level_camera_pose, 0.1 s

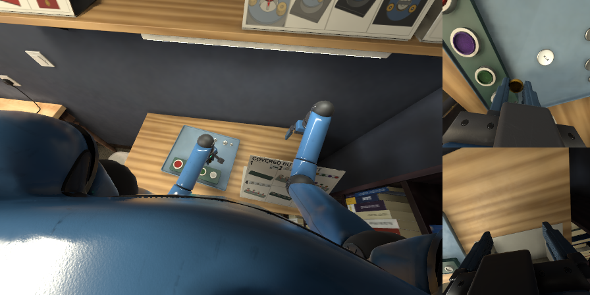R 403 680 397, 0 100 0, 97 0 -25, 94. L -70 805 324, -1 100 1, 75 0 66, 27. Base. Camera 892, 0 89 45, 100 0 0
R601670349500600500597500475094 L482701331499600501575500566027 B500500500

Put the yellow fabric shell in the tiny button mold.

L485703324500600500575500566021
